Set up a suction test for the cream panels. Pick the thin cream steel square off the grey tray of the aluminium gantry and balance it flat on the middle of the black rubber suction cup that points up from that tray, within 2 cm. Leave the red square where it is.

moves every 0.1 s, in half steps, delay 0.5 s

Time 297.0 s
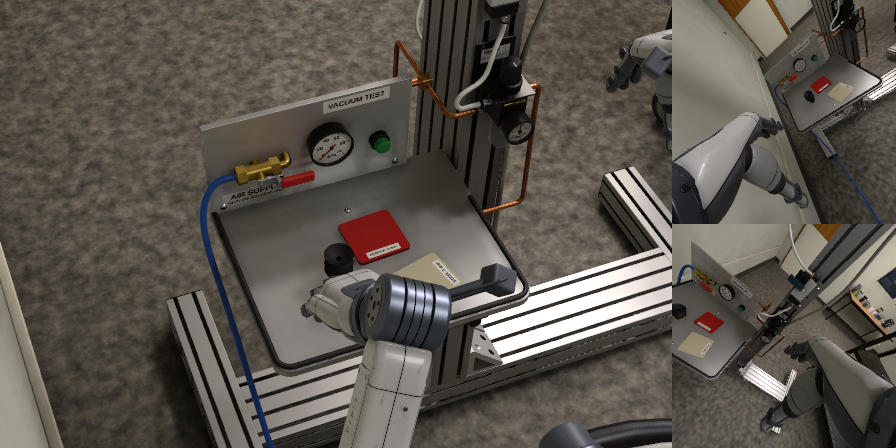C548 R591723494500600500459500591096t515488623i521606624m504606625r487607622l472604602e663703463 L509737420500600500541500409096t515512623i521394624m504394625r487393622l472396602e506734348

hold
Lm500502500
Li498500500m500519499r500511501l500502501
Li496500500m500544485r500542494l502524507
Li495500500m501555462r502563467l506554496
Lm502541456r503551448l507561468
Li498500500m502518469l505539455
Lm501504487l501511465
Lm500501494l500499484
Lt500499500i500501500m500500495r500500495l500499493
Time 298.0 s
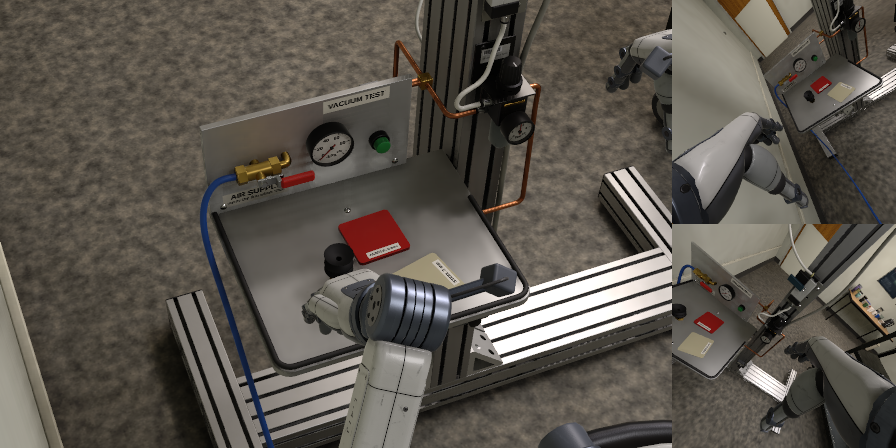C548 R591723495500600500459500591096t515488623i521606624m504606625r487607622l472604602e663703463 L509737420500600500541500409086t515512623i518395624m504427618r487422620l473410608e506734348

L503506509t500488501i500511501e496492499
L509518524500498500500t500486501i500512501e490480497
L514530542500496500500t500486499i499515495e489482509
L517538558500496500500t500489493i500512490
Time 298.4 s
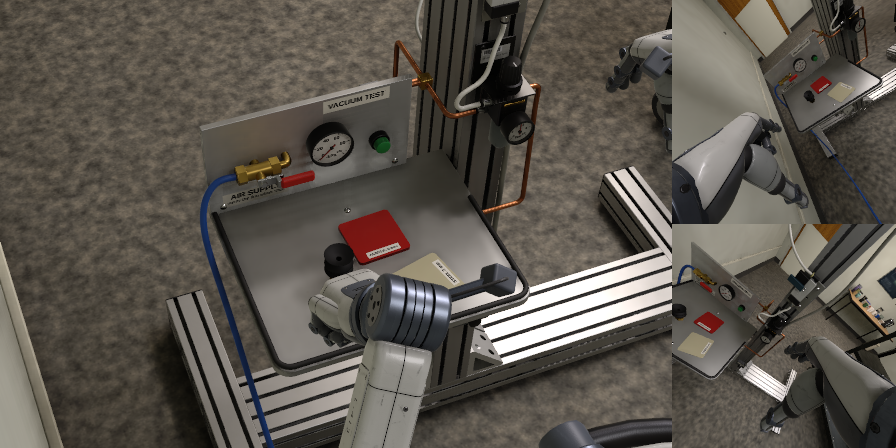C548 R591723494500600500459500591096t515488623i521606624m504606625r487607622l472604602e663703463 L509737420500600500541500409071t515512623i516395624m506456579r490460571l479462566e506734348

L524544570500496500500i500507493
L528548578502494501500t500497494i500502495
L528550582502494501500t500498497i499500500
L528548584502494501500t500494499i500505499m500500499r500499499
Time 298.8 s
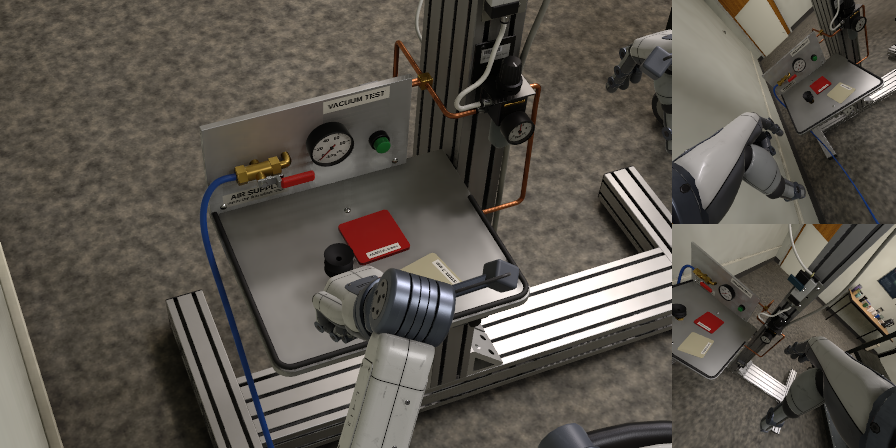C548 R591723494500600500459500591096t515488623i521606624m504606625r487607622l472604602e663703463 L510740423500600500542500409054t515500624i516406625m506456574r490460566l478461559e505732348

L528546584502494501500t499499497i500500499m500501500
L530548585502494501500t500500498
L528548584502494501500t500502498m500500501
L528546584503494499500r500500501
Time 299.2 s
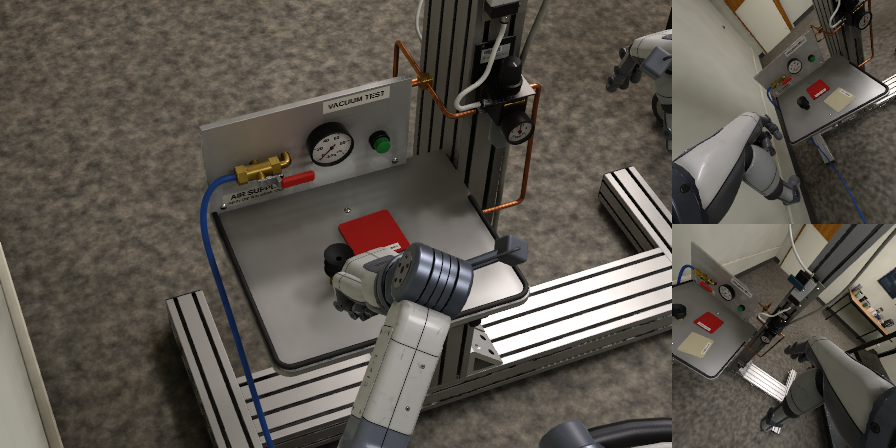C548 R591723494500600500459500591096t515488623i521606624m504606625r487607622l472604602e663703463 L515750439500600499546500411040t515491617i515416616m506456574r490460566l478461559e505734360

L530546585501492498500
L530548585500492500500
L528550582502494501500
L527552582502494501500
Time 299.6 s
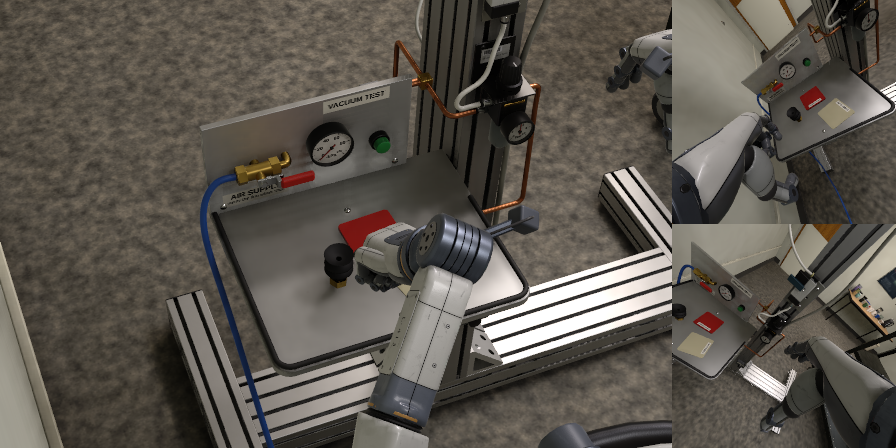C548 R591723495500600500459500591096t515488623i521606624m504606625r487607622l472604602e663703463 L521760457500600499550500413037t515489614i515417615m506457574r490459565l478461559e512741376

L526556577502494501500
L527562574502496501500
L521566559
L513562538
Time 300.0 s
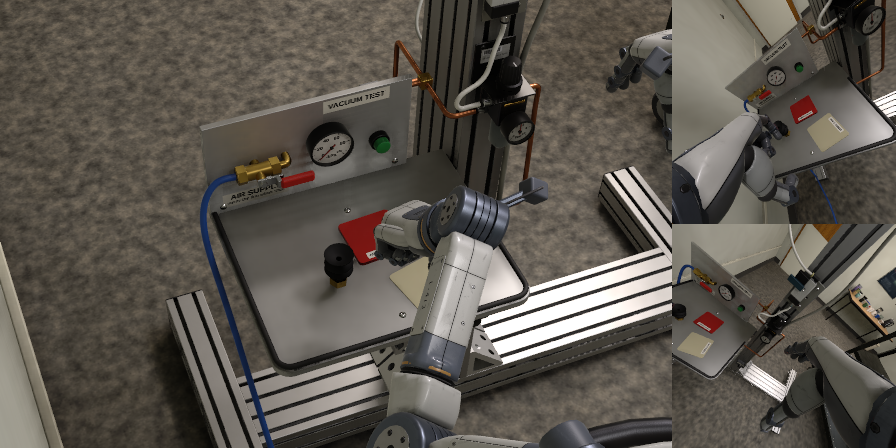C548 R591723495500600500459500591096t515488623i521606624m504606625r487607622l472604602e663703463 L526770475500600499554499416038t515489614i515416615m506456575r490459566l478461559e521744391

L507550517
L503536505
L502522501
hold
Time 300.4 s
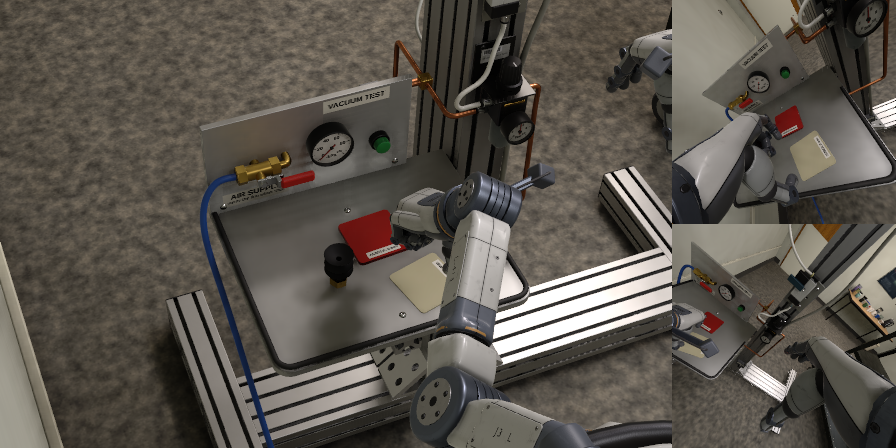C548 R591723495500600500459500591096t515488623i521606624m504606625r487607622l472604602e663703463 L532783491500600499557499418038t515490614i515416615m506456575r490459566l478461559e533743403

hold
hold
L498504499t500501501i500499501
L500516500500498500500t500504507i500495508
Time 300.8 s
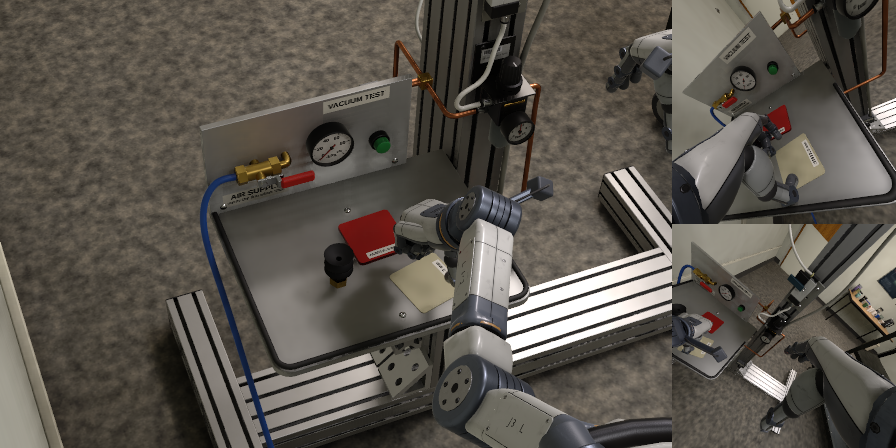C548 R591723495500600500459500591096t515488623i521606624m504606625r487607622l472604602e663703463 L533793495500600500557500418038t515490614i515416615m506456575r490459566l478461559e539743407

L502530501500496500500t500506508
L504530501
L502520501
L500514500t500500501
L500514500
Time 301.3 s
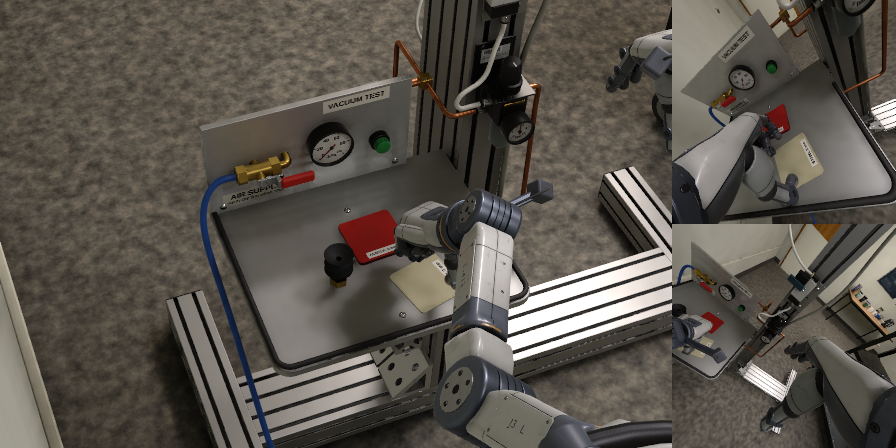C548 R591723494500600500459500591096t515488623i521606624m504606625r487607622l472604602e663703463 L533793495500600500557500418038t515490614i515416615m506456575r490459566l478461559e539743407

L502514501
L501520496
L499522496t501499500
hold
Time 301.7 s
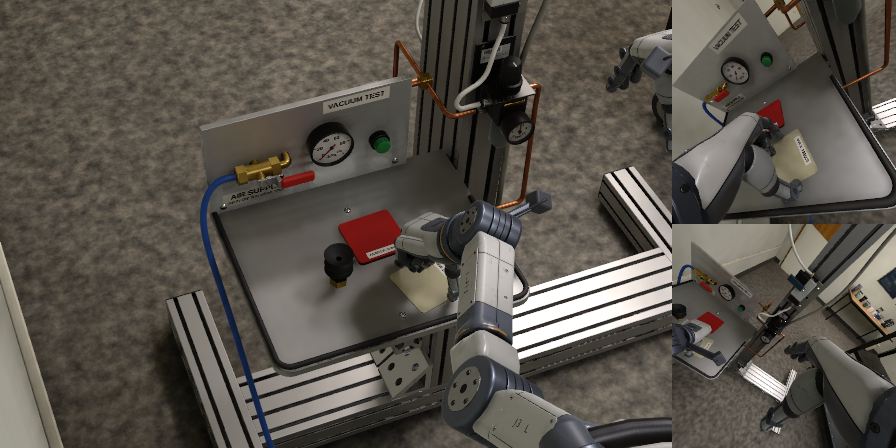C548 R591723495500600500459500591096t515488623i521606624m504606625r487607622l472604602e663703463 L533799495500600500558500419047t515496622i515411623m506456575r490459566l478461559e541744407

hold
L500526494t501497498i500503495
L500532494t502494493i500505493
L498534493i500505492
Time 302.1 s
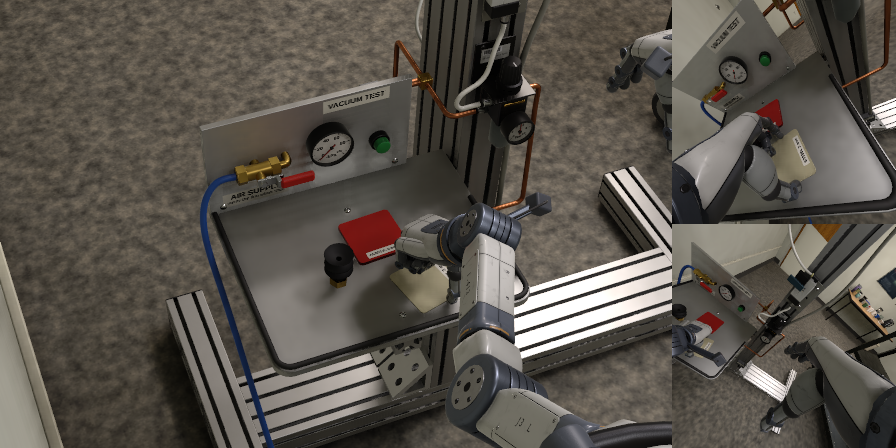C548 R591723494500600500459500591096t515488623i521606624m504606625r487607622l472604602e663703463 L533800495500600500558500419047t513496622i515411623m506456575r490459566l478461559e542744408

L495532494t503492491i500499502
Lt502493496i500503501
L497524497t502493501i501508501m500500498r500500498l501500499
Lt500492502i501511499m500500497r500500497l501500497
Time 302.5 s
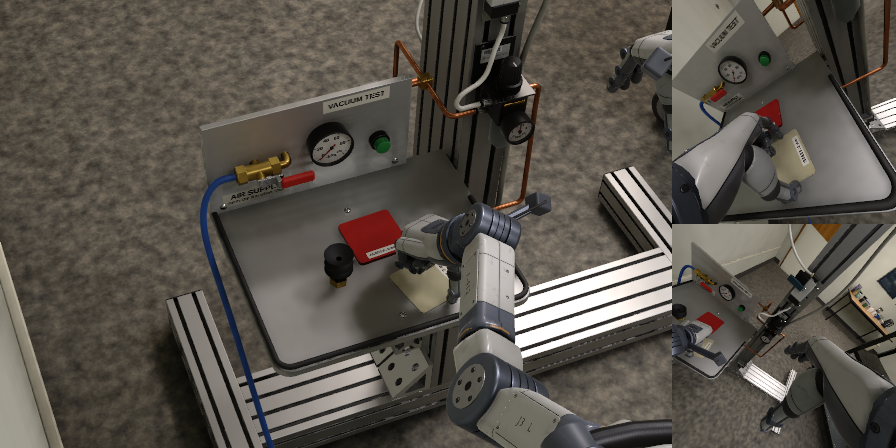C548 R591723494500600500459500591096t515488623i521606624m504606625r487607622l472604602e663703463 L534800495501600500558499419046t512496621i515413620m506456575r490459566l478461559e542744408

Lm500500497
Lm500500497r500500497l500500497
Lm500500497r500500497l500500498
L496524492t501492500i502512499m500500497l500500498
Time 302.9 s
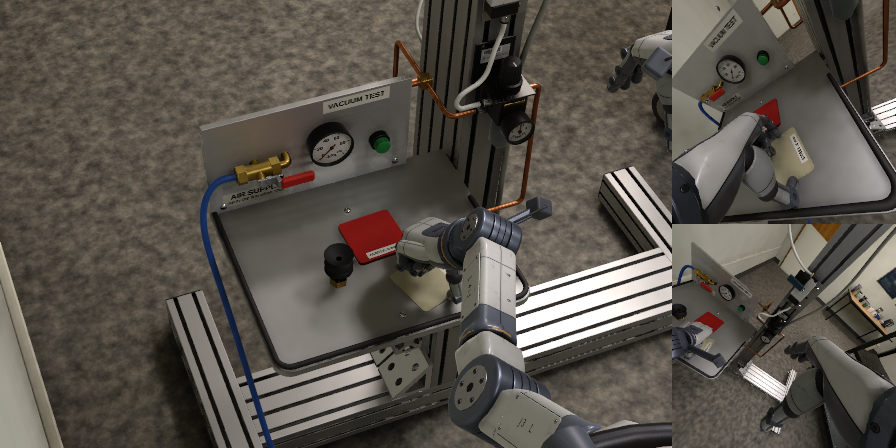C548 R592723494500600500459500591096t515488623i521606624m504606625r487607622l472604602e663703463 L534802496500600501558501419044t515493614i514411617m506456575r490459566l478461559e543744408

L496518492t501488499i502516498m500500497r500500497l501499498
L496508492t501487499m500500497l501499498
L498500493m500500497r500500497l500499498
L497492495m500500497l500499498
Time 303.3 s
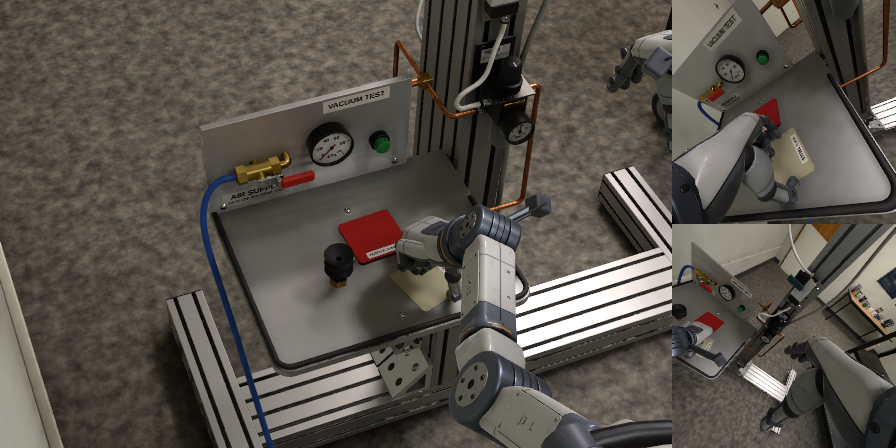C548 R591723494500600500459500591096t515488623i521606624m504606625r487607622l472604602e663703463 L534801496501600500558500419043t514492616i514411617m506456571r490460563l479461556e543743408

L499476497502500501500
L498462499m500499498r499499498l500499499
L496448501
L493438502e477484501
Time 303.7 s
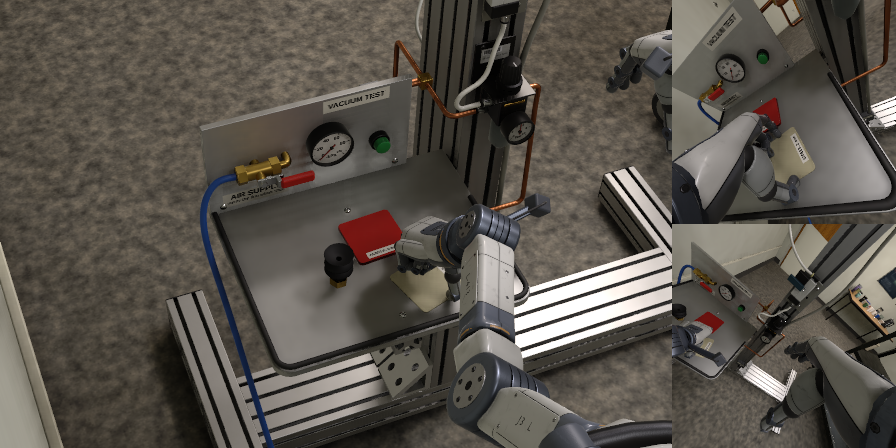C548 R591724495500600500459500591096t515488623i521606624m504606625r487607622l472604602e663703463 L534801495501600499558499419042t516491617i515411617m506456567r491460559l479460553e543744408

L491438501m500500499r500498499
L490450499
L494470500
hold
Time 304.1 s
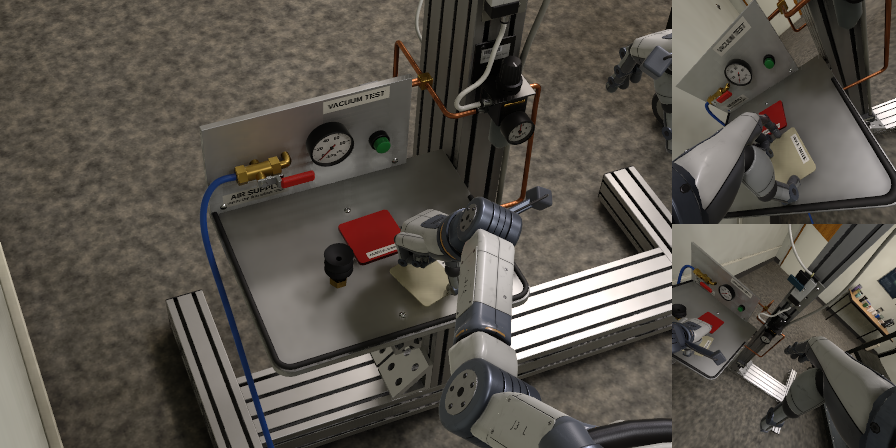C548 R591723495500600500459500591096t515488623i521606624m504606625r487607622l472604602e663703463 L533797495500600500559500419042t516491617i515412617m506456564r490459557l479459552e541744407

hold
L483496501
L464492501
L445492501
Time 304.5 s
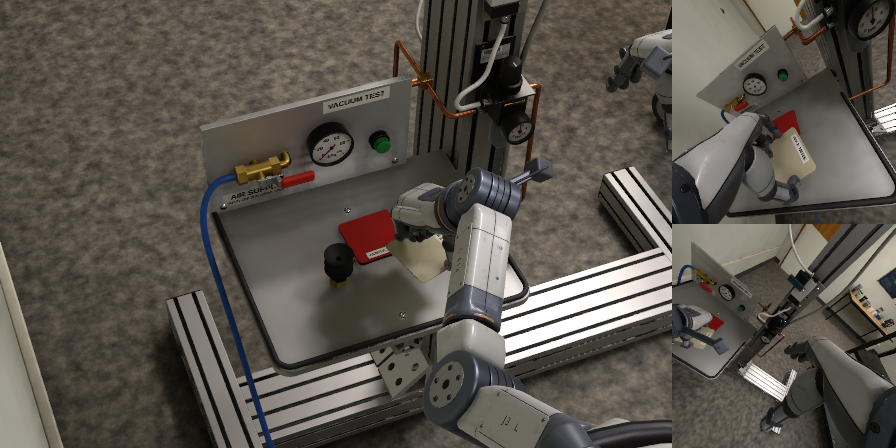C548 R591723495500600500459500591096t515488623i521606624m504606625r487607622l472604602e663703463 L532784495500600500559500419043t516491617i515412617m506455563r490458556l478458551e536741407

L432494502
L420498500
L418500501t498487497i502517498l500500499
L427508500
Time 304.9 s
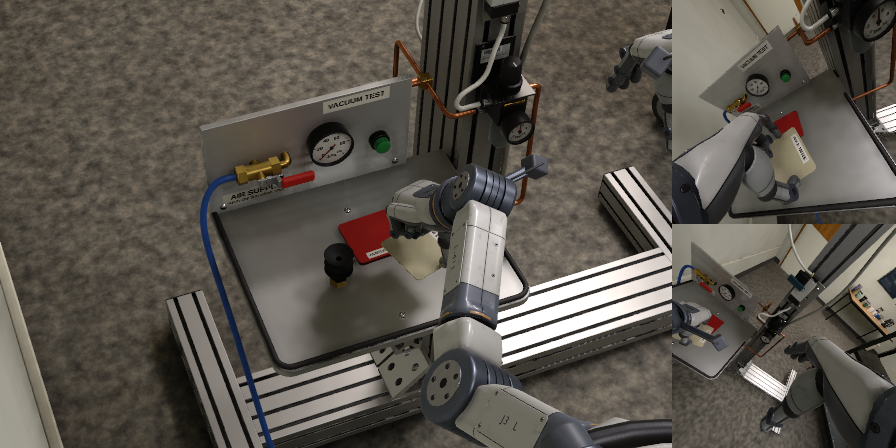C548 R591723495500600500459500591096t515488623i521606624m504606625r487607622l472604602e663703463 L530783495500600500558500419043t516491617i515412617m506455563r490457556l478458551e536741407

L443514501
L464518501
L483518501
L494516500
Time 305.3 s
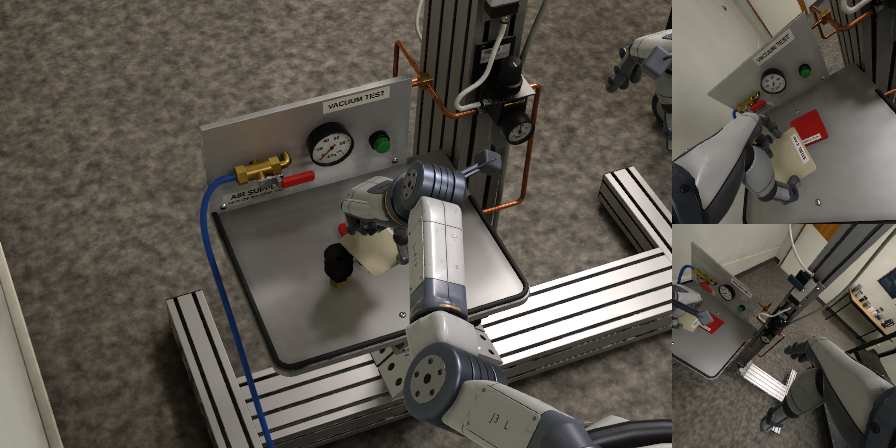C548 R591723494500600500459500591096t515488623i521606624m504606625r487607622l472604602e663703463 L514782495501600500558500419043t516491617i515412617m506455563r490457556l478458551e531737407

L499510502
L500506500
L500504500
Lt501488498i501517498
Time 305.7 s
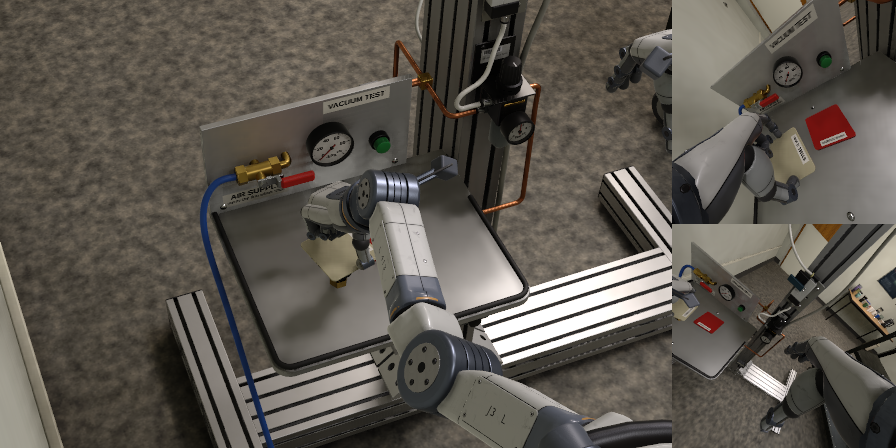C548 R591723495500600500459500591096t515488623i521606624m504606625r487607622l472604602e663703463 L503784495501600500558499419043t515491617i515411617m506455563r490457556l478458551e530733408

hold
Lt501490498i501513499
Lt500497500i501504500
Lt499501502i500499502
Lt500503505i500496505
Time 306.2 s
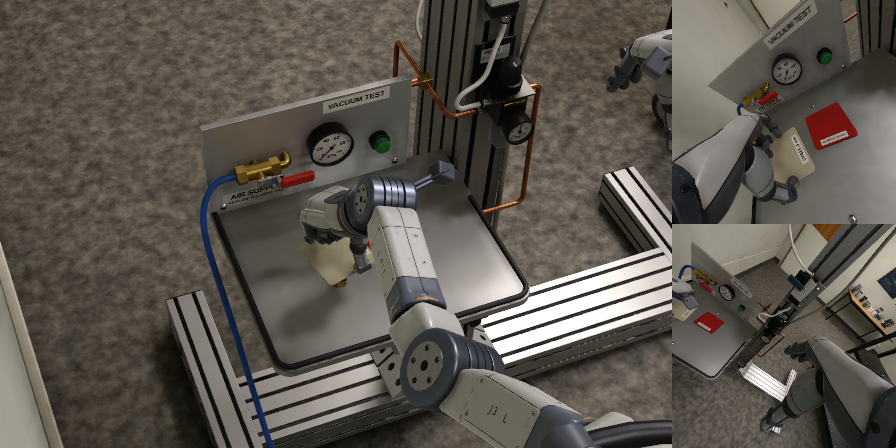C548 R591723494500600500459500591096t515488623i521606624m504606625r487607622l472604602e663703463 L502786495501600500558500419043t514491617i515411617m506455563r490457556l478458551e530733409

Lt499505506i500493507
Lt500515505i501485505m500501505r500502504l500501503
L501506498t502517501i501490502m500502507r500501504
Lt502511500i500496501m500501509r500502507l501502506
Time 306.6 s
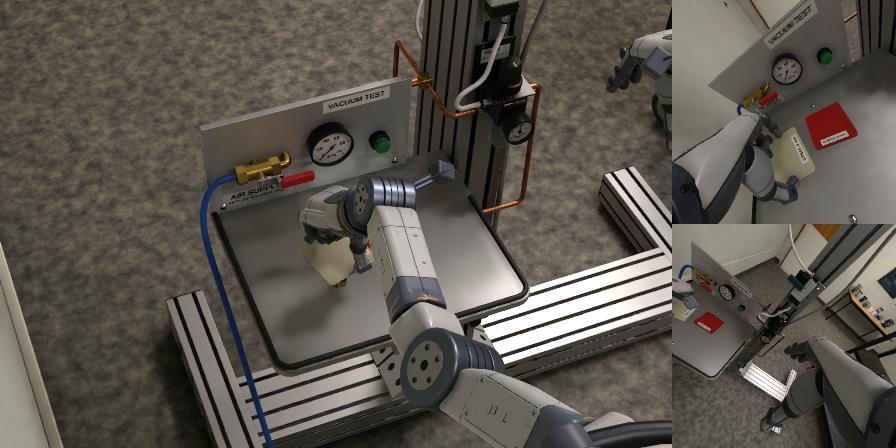C548 R591723494500600500459500591096t515488623i521606624m504606625r487607622l472604602e663703463 L502786495501600500558500419043t515491617i515411617m506455563r490457556l478458551e530733409

Lt501504500i499502501m500500506l501501503
Lt500499501m500499504r500500504
Lr500500502l500500502
Lr500500502
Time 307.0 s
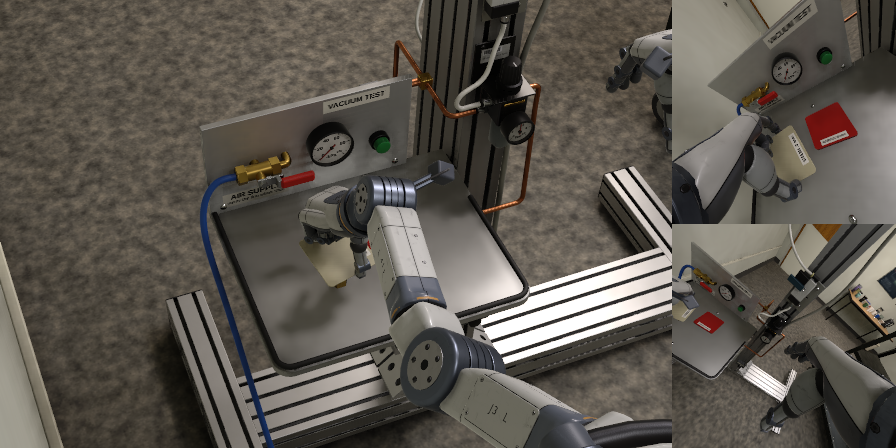C548 R591724495500600500459500591096t515488623i521606624m504606625r487607622l472604602e663703463 L502787495501600500558500419055t513498624i515402624m506456564r490458557l478459551e530733409

L500496500m500500501
L501480498r500500501l500500502
L499462496
L498446487
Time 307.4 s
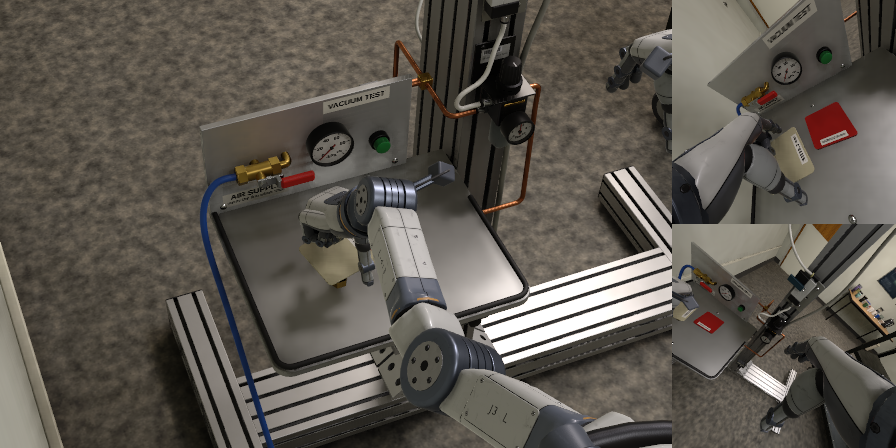C548 R591723495500600500459500591096t515488623i521606624m504606625r487607622l472604602e663703463 L502787495500600500558500419067t515509624i515398625m506457573r490459563l479460556e530733409

L498430474
L501424452e455504456
L502424434
L506434422
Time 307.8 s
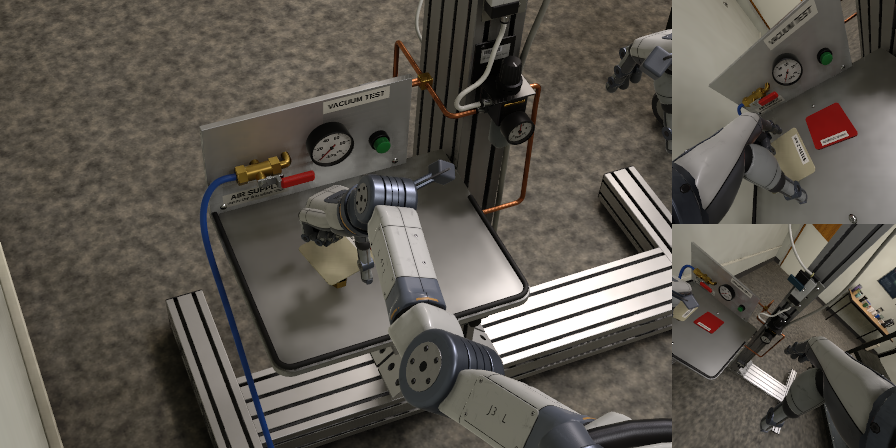C548 R591723495500600500459500591096t515488623i521606624m504606625r487607622l472604602e663703463 L502785495500600500558500419065t515508624i515399625m506456574r490459565l478461558e530733408

L511448420
L514462429
L515474446
L510488469
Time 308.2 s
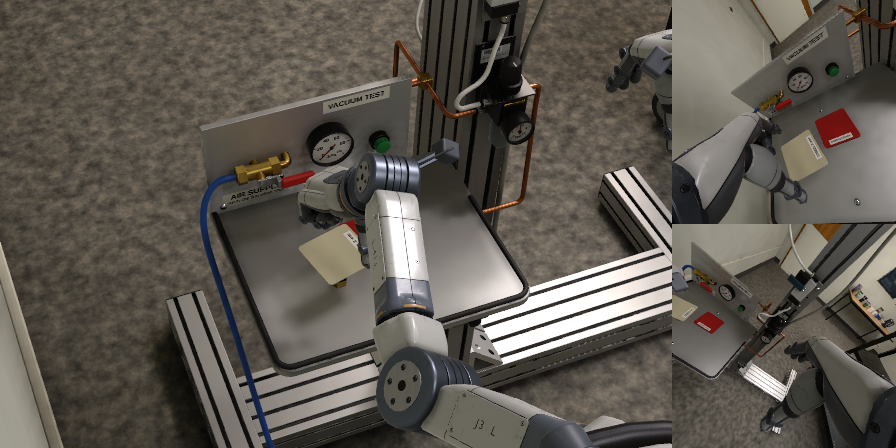C548 R591723495500600500459500591096t515488623i521606624m504606625r487607622l472604602e663703463 L502771489500600501559501419065t515507624i515399625m506456574r490459566l478461559e523734402

L503498490
hold
L502500501
L502500501
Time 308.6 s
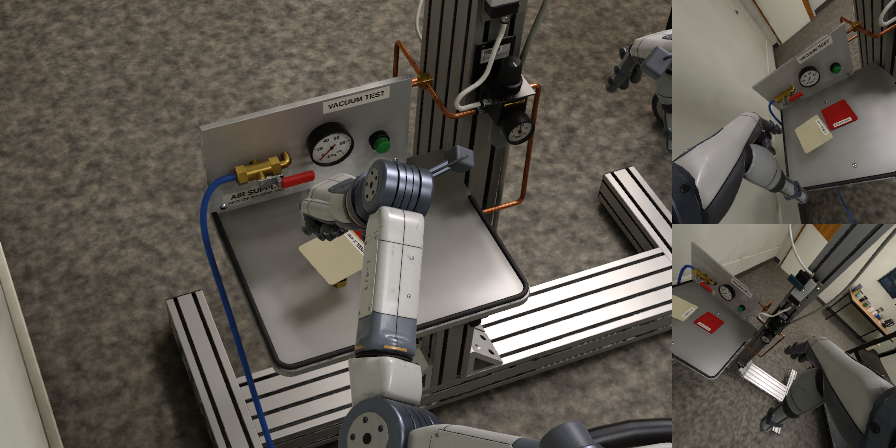C548 R591723494500600500459500591096t515488623i521606624m504606625r487607622l472604602e663703463 L504759475500600501559501419065t515507624i515399625m506456574r490459566l478461559e515736390

hold
hold
hold
hold
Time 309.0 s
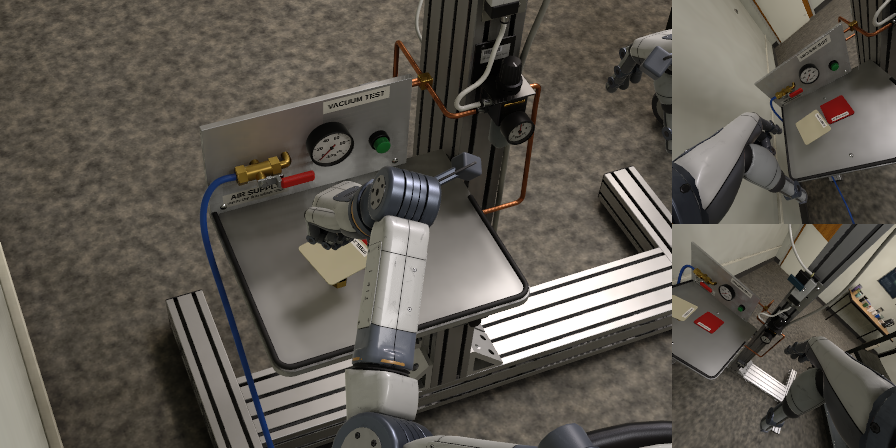C548 R591724495500600500459500591096t515488623i521606624m504606625r487607622l472604602e663703463 L505757469500600500558500419065t515507624i515399625m506456574r490459566l478461559e513737387

hold
hold
hold
hold
